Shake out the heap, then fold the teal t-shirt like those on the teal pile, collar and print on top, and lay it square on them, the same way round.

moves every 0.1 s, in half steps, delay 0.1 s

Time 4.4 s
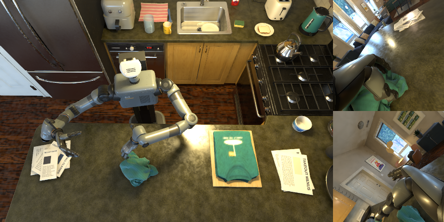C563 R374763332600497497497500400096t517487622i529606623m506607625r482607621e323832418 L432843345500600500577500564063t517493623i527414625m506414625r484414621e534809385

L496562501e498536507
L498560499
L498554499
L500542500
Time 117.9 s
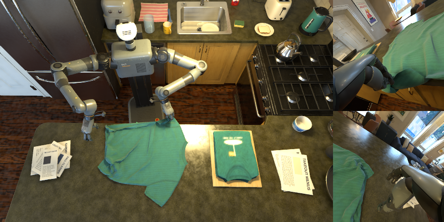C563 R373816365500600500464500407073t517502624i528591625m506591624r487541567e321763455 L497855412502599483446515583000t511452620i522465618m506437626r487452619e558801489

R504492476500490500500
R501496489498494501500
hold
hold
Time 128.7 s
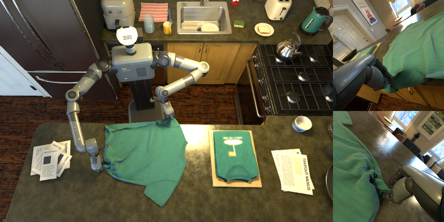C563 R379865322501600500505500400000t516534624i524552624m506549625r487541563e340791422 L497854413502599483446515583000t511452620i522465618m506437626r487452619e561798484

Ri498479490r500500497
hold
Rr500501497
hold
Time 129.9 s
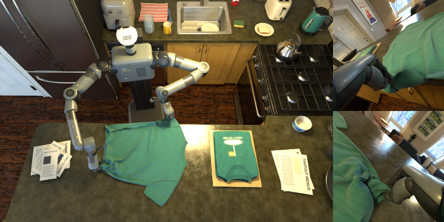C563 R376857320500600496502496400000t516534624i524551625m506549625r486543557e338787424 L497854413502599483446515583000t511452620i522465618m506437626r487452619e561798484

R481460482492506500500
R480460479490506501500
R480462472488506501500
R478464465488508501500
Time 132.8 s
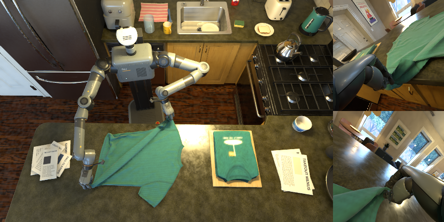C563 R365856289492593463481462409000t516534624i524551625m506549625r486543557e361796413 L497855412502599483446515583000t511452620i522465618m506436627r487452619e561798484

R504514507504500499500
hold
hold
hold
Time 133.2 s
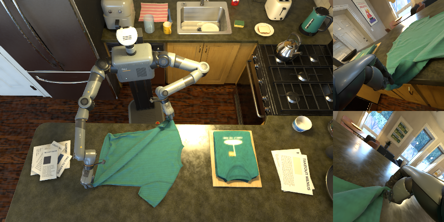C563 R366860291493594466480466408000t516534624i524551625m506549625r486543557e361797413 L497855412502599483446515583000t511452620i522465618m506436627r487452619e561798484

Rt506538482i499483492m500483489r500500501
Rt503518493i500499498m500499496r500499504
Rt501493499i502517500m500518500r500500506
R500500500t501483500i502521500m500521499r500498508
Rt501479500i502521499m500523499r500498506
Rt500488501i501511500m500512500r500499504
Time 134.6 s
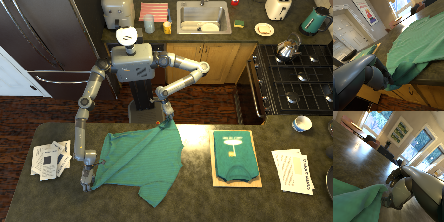C563 R366860291493594466480466408040t517518623i526575624m506575624r487541567e361797413 L497855413502599483446515583000t511452620i522465618m506436627r487452619e561798484

R485452512504500499500
R479440516506500498500
R483444515506500498500
R492466508
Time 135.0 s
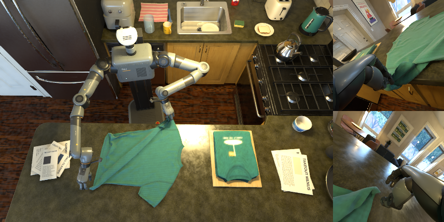C563 R363850293494595469480468407040t517519623i526575624m506575624r487541567e354792415 L497855413502599483446515583000t511452620i522465618m506436627r487452619e561798484

R499490502
hold
R500500500
hold
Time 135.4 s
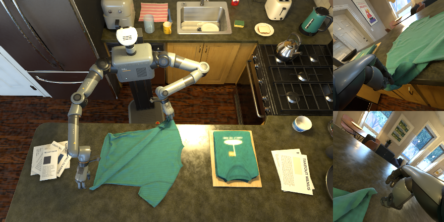C563 R362847294494595470480469407040t517519623i526575624m506575624r487541567e351789416 L498855412502599483446515583000t511452620i522465618m506436627r487452619e561798484

R499498504t500497500i500503500m500503500
R501490512502500501500t500491500i501509500m500509500
R501480520t500487500i501513500m500513500
R501468535504498499500
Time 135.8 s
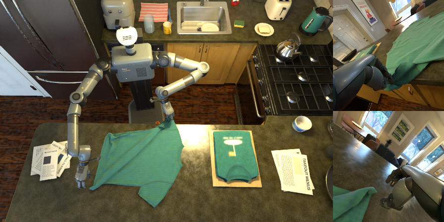C563 R363846296493595471480470407051t517513623i527581625m506581624r487541567e350788416 L497855412502599483446515583000t511452620i522465618m506436627r487452619e561798484

R503458551506496498500
R505452563508496498500i500502500
R507450571510496499500t500499500
R509452572510496499500
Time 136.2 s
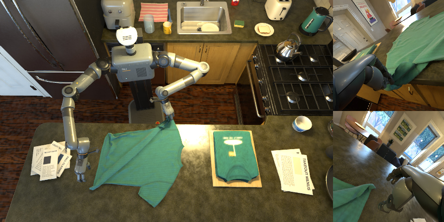C563 R364837307495596474482474405067t517505623i527588624m506588624r487541567e339781423 L497855413502599483446515583000t511452620i522465618m506436627r487452619e561798484

R510456574510494499500
R510462576510494497500
R512468574510496497500
R512476575510496499500
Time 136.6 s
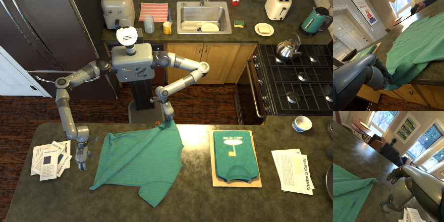C563 R366828324497598480485480403067t517505623i527589625m506589624r487541567e329773433 L497855412502599483446515583000t511452620i522465618m506436627r487452619e561798484

R514482575512496499500
R514492575512496499500
R517498576510496499500
R517500578508496500500
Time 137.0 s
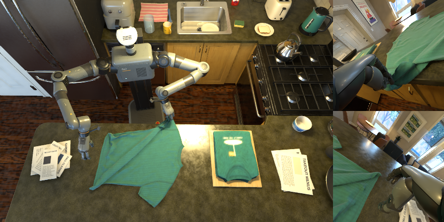C563 R369825340498599487488486402067t517505623i527589625m506589624r487541567e323769442 L497855412502599483446515583000t511452620i522465618m506436627r487452619e561798484

R517500578510496497500
R519504578510496497500
R521506579510498499500
R523508579510498499500
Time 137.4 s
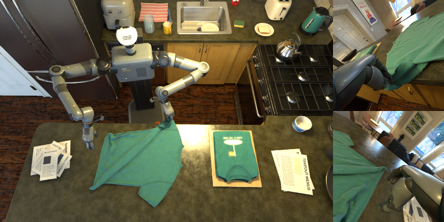C563 R374825357499600492490492401067t517505623i527589625m506589624r487541567e318766451 L497855413502599483446515583000t511452620i522465618m506436627r487452619e561798484

R523512579508496500500
R522514573508496500500
R519514563508498500500
R515514548
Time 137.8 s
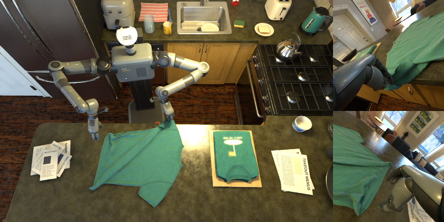C563 R379828374499600498492498400067t517505623i527589625m506589624r487541567e316764458 L497855413502599483446515583000t511452620i522465618m506436627r487452619e561798484

R510510530504498499500
R506504515
R502502506502500499500
hold
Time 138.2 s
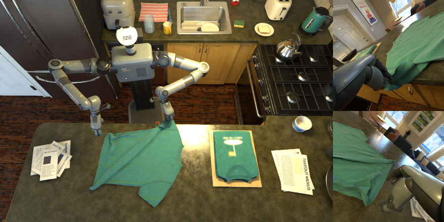C563 R381830380500600500493500400067t517505623i527589625m506589624r487541567e315763461 L497855413502599483446515583000t511452620i522465618m506436627r487452619e561798484

hold
R504506499
R507516502
R509528504500502500500
R510536506500504500500
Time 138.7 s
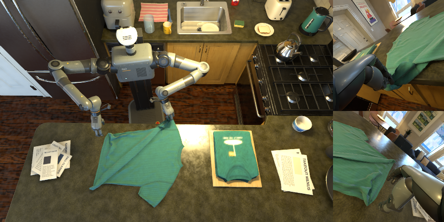C563 R381831380500600500493500400067t517505623i527589625m506589624r487541567e316763460 L497855413502599483446515583000t511452620i522465618m506436627r487452619e561798484

R512544507500504500500
R514550507500504500500
R512552505500504500500e507510473
R509552504
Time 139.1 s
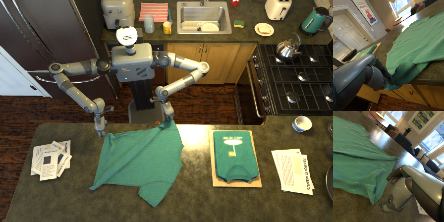C563 R384841381500600500490500401067t517505623i527589625m506589624r487541567e316767455 L497855413502599483446515583000t511452620i522465618m506436627r487452619e561798484

R507550502500502500500
R504552501500502500500
R502548501
R502540501
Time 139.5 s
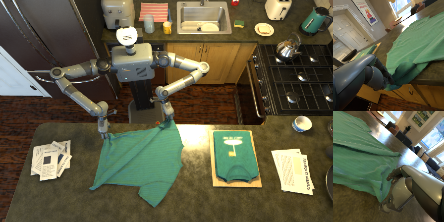C563 R386853382500600501488501401067t517505623i527589625m506589624r487541567e318770450 L497855413502599483446515583000t511452620i522465618m506436627r487452619e561798484

R501530502
R500520500
R500510500
hold
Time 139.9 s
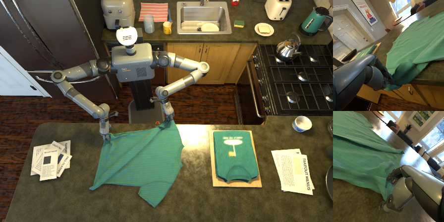C563 R386860382500600501488501401067t517505623i527589625m506589624r487541567e319773447 L497855413502599483446515583000t511452620i522465618m506436627r487452619e561798484

R500500500
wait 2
R500504500
R500510500
R500512500
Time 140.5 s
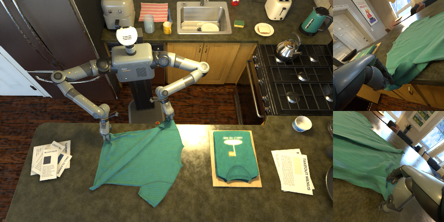C563 R386861382500600500488500401067t517505623i527589625m506589624r487541567e319773447 L497855413502599483446515583000t511452620i522465618m506436627r487452619e561798484

R500510500
R501510502
R501512502
R500512500
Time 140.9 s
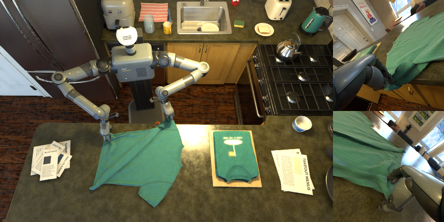C563 R386863382500600500488500401067t517505623i527589625m506589624r487541567e319774446 L497855412502599483446515583000t511452620i522465618m506436627r487452619e561798484

R500510500
R500500500
hold
hold
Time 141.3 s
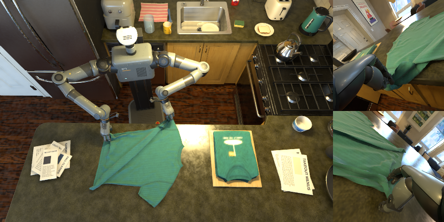C563 R386864382500600500488500401067t517505623i527589624m506589624r487541567e319775446 L497854413502599483446515583000t511452620i522465618m506436627r487452619e561798484

R500500500
hold
hold
hold
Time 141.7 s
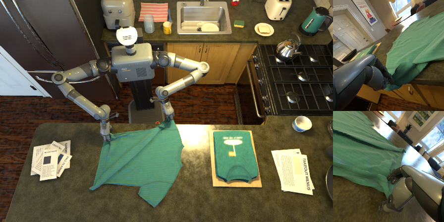C563 R386864382500600500488500401067t517505623i527589624m506589624r487541567e319775446 L497855413502599483446515583000t511452620i522465618m506436627r487452619e561798484

hold
R500504500
Ri500500501
R500504500
R500506500
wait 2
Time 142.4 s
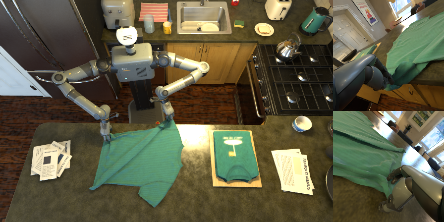C563 R386864382500600499488499401067t517505623i527588625m506589624r487541567e319775446 L497854413502599483446515583000t511452620i522465618m506436627r487452619e561798484

Rt500504500m500497500
Rt500506500i500498499m500495500
Rt500506500m500495500
Rt500505500i500497499m500495500
Rt500505500i499494500m500495500
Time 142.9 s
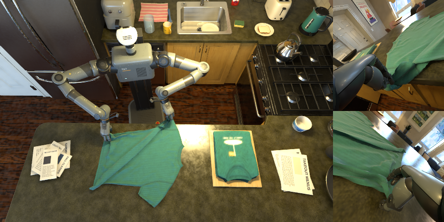C563 R386864382500600499488499401059t517510623i527588624m506584624r487541567e319775446 L497855413502599483446515583000t511452620i522465618m506436627r487452619e561798484

Rt500504500i499494500m500495500
Rt500504500i499494500m500495500
Rt500504500i499494500m500495500
Ri499494500m500495500
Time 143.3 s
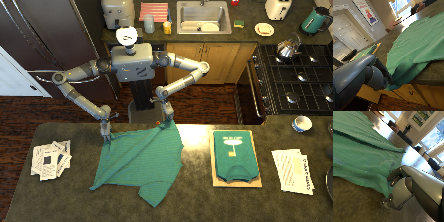C563 R386864382500600500488500401049t517515623i527583624m506578624r487541567e319775445 L497855413502599483446515583000t511452620i522465618m506436627r487452619e561798484

Rt500503500m500495500
Rt500503500i500495500m500495500
Rt500503500i500495500m500495500
R499506502t500503500m500495500
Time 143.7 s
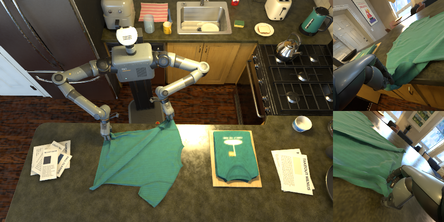C563 R386864382500600500488500401040t517519623i526579624m506571624r487541567e319775445 L497855413502599483446515583000t511452620i522465618m506436627r487452619e561798484

Rt500504500i500496500m500495500
Ri500496500m500495500
R499508502t500504500m500495500
Rt500504500i500496500m500495500
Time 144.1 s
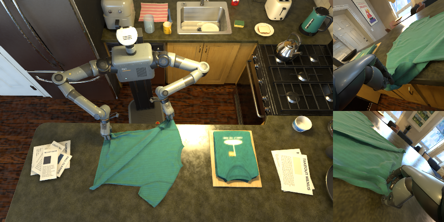C563 R386864382500600499488499401031t517523623i526576624m506565625r487541567e319775445 L497855413502599483446515583000t511452620i522465618m506436627r487452619e561798484

Rt500504500m500495500
Rt500504500i500496501m500495500
Rt500504500m500495500
Rt500504500i500496500m500494500
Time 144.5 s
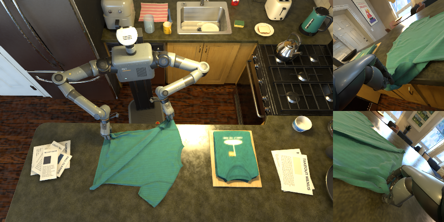C563 R386864382500600499488499401023t517527624i526574625m506560625r487541567e319775445 L497855413502599483446515583000t511452620i522465618m506436627r487452619e561798484

R499508504t500504500i499494500m500494500
Rt499504500m500494499
Rt499504500i500495500m500494499
Rt500504500i499494500m500494500
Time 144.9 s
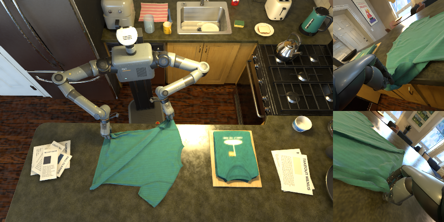C563 R386864382500600499488499401013t517532624i526569625m506553625r487541567e319775446 L497855413502599483446515583000t511452620i522465618m506436627r487452619e561798484

Rt500505500i499494500m500495500
Rt500505500i499495500
Rt500506500i499494500m500497499
R499506502t500508499i499494500
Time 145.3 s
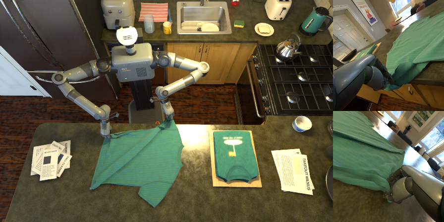C563 R386864382500600499488499401006t516534624i525563625m506550626r487541567e319775446 L497855413502599483446515583000t511452620i522465618m506436627r487452619e561798484

Rt500503499i499494500
R499508502i499493500
Ri499493500
Ri499492499
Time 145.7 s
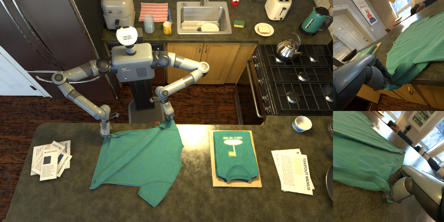C563 R386864382500600500488500401003t516534624i524557626m506550626r487541567e319775446 L497855413502599483446515583000t511452620i522465618m506436627r487452619e561798484

Rt501507498i500495498m500496498
Rt501511497i500495497m500495497r500500498
Rt502515496i500495497m500493496r500500497
Rr500500497
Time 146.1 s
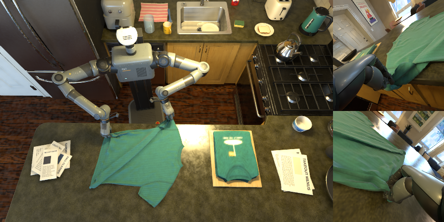C563 R386864382500600500488500401000t516535624i524553625m506550625r487541566e319775445 L497855413502599483446515583000t511452620i522465618m506436627r487452619e561798484

Rr500500497
Rr500500497
Rt503522492i499490497m500488494r500500497
Rt505535484i499484493m500482489r500500497
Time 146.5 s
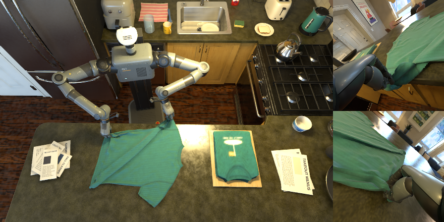C563 R386864382500600500488500401000t516536624i524553624m506550626r487541562e319775445 L497855413502599483446515583000t511452620i522465618m506436627r487452619e561798484

Rt506542477i498480490m500479486
Ri498480490r500501498
Rm500478486r500501498
Rr500501498
Rr500501498
hold
Rr500501499
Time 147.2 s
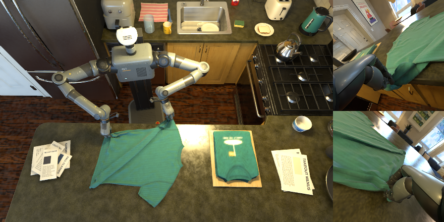C563 R386864382500600500488500401000t516537624i524552624m506550626r486542557e319775445 L497855413502599483446515583000t511452620i522465618m506436627r487452619e561798484

hold
R500500500500500500500
R496496501500502500500
R493492504500504500500
R492480508500506500500
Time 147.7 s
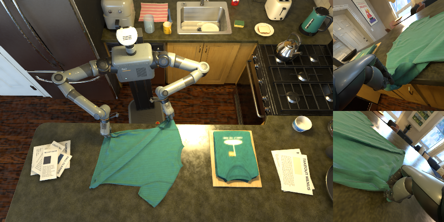C563 R386864382500600500487500401000t516537624i524552624m506550626r486543556e319775446 L497855412502599483446515583000t511452620i522465618m506436627r487452619e561798484

R489468513500510500500
R484462517500512500500
R482462519500512500500
R479466522500514500500
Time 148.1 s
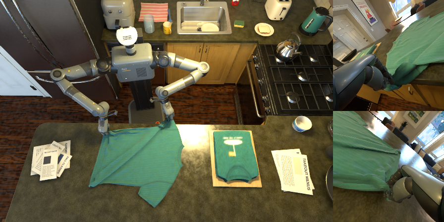C563 R383857385500600500480500402000t516537624i524552624m506550626r486543556e318772450 L497855413502599483446515583000t511452620i522465618m506436627r487452619e561798484

R475472523500516500500
R472478528502518499500
R468480534502518499500
R466484536500520500500
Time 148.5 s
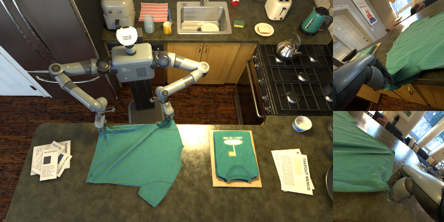C563 R377851391501600500467500405000t516537624i524552624m506550626r486543556e316767457 L497855412502599483446515583000t511452620i522465618m506436627r487452619e561798484

R466488536501520502500
R468496534501520502500
R470502533500520500500
R475512530502518499500
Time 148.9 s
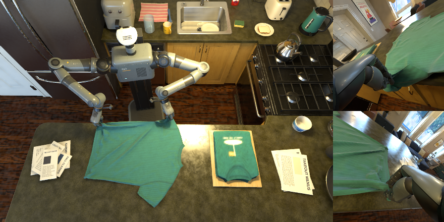C563 R370849399500600499453500412000t516537624i524552624m506550626r486543556e314764466 L497855413502599483446515583000t511452620i522465618m506436627r487452619e561798484

R480520524502514501500
R484520519501512502500
R489516511500508500500
R493510506500504500500
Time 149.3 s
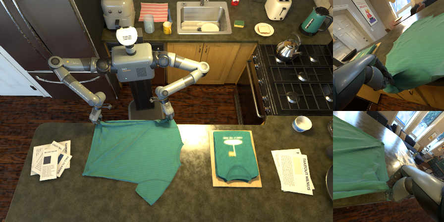C563 R366852404500600500445500417000t516537624i524552624m506550626r486543556e314763468 L497855413502599483446515583000t512451619i522465618m506436627r487452619e561798483

hold
hold
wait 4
Le502480491
Le504462484
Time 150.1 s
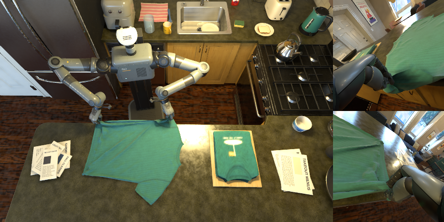C563 R366853404500600500444500417000t516537624i524551624m506550626r486543556e314763468 L497855413502599483446515583000t512451619i522465618m506436627r487452619e561798483

Le501454479
Le501454479
Le499456480
Le496458478
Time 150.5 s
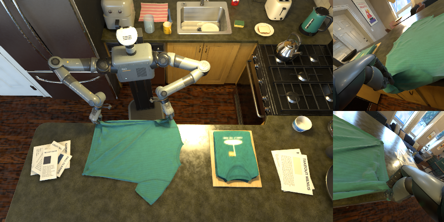C563 R366853404500600500444500417000t516537624i524551624m506550626r486543556e314763468 L497855412502599483446515583000t512451619i522465618m506436627r487452619e561789479

Le495462481
Le493460481
Le493460483
Le491464484
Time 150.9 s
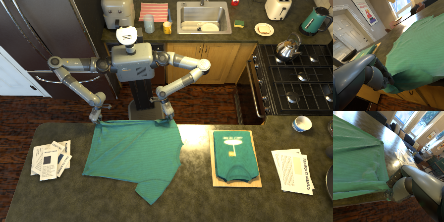C563 R366853404500600500444500417000t516537624i524551624m506550626r486543556e314763468 L497855412502599483446515583000t512451619i522465618m506436627r487452619e560780475

Le491464484
Le489464482
Le487462481
L502496501e486466485
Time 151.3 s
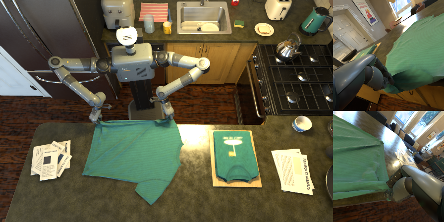C563 R366853404500600500444500417000t516537624i524551624m506550626r486543556e314763468 L497855412502599483446515583000t512451619i522465618m506436627r487452619e558773471

R498496501 L502486501e494476500
R499494502 L500474500502502499500e496474507
R499494504 L498464501e489452505
R497494505 L498456499499502498500e475426499
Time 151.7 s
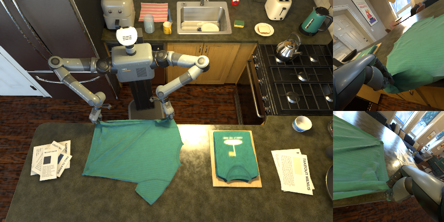C563 R366853405500600500444500417000t516537624i524551624m506550626r486543556e314763469 L497852412502599484446515583000t512451619i522465618m506436627r487452619e556766470

R497492503 L497448497499504498500e469418508
R496490501 L494440493e479432522
R497488503 L494438491499504498500e489460528
R499488502 L494446491
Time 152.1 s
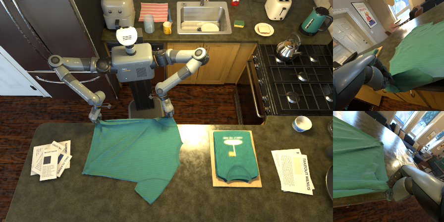C563 R365851405500600500444500417000t516537624i524551624m506550626r486543556e314762471 L496841411502599483448516584000t512451619i522465618m506436627r487452619e551750473

R498490501 L493452483501506498500
R498490499 L492456471503508497500
R497490497 L488460456504510499500
R497492497 L487464443504510499500
